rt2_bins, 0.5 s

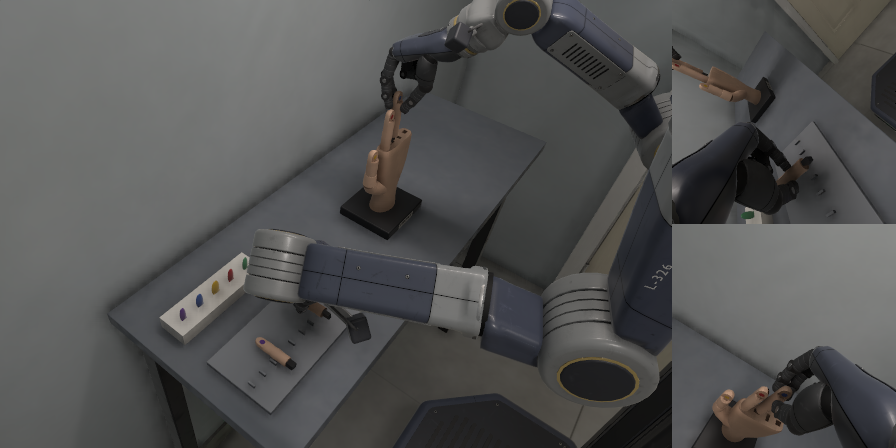R 461 -76 242, 9 4 -99, 100 -4 9, 7, tips 15 37 123, 25 59 125, 5 57 124, -10 41 58, -20 38 54. L 412 203 53, 26 0 -97, -1 100 0, 6, tips 16 -31 124, 16 -59 126, 6 -44 70, -10 -41 62, -21 -40 56. Base. Camera 153 576 650, 38 -61 -69, -80 -59 9

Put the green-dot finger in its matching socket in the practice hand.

0 128 128 121 128 128 128 255 128 128 128 128 128 128 128 128 128 128 128 128 128 128 128 128 128 128 128 128 128 255 129 126 128 129 129 128 128 128 127 128 128 127 128 128 127 128 128 128
